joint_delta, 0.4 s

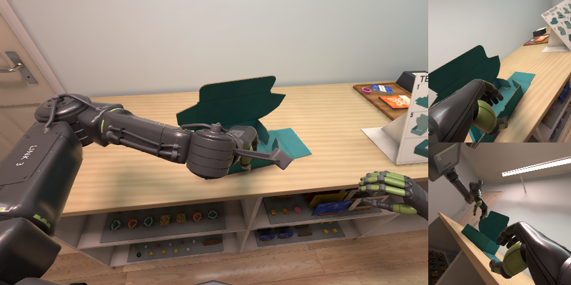R joints 23 63 -38 64 -8 84 68, 433 -339 917, 25 83 -50, 15 48 87, 40, tips 15 19 124, 21 74 125, 4 75 125, -12 75 122, -28 77 110. L joints 85 28 -87 131 35 -88 100, 425 -14 1007, 20 -25 -95, -97 9 -23, 36, tips 15 -22 124, 21 -72 125, 4 -73 125, -13 -73 121, -28 -75 109. Torso joints 414. Base. Head 12 46. Camera 102 14 1385, 68 14 -72, 20 -98 0

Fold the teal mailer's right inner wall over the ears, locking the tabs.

R501496499495498502499501t500499500i500499500m500499500r500499500l500499500 L502469502512590397453501t500500500i500501500m500501500l500500500 T503 B500500500 E500500
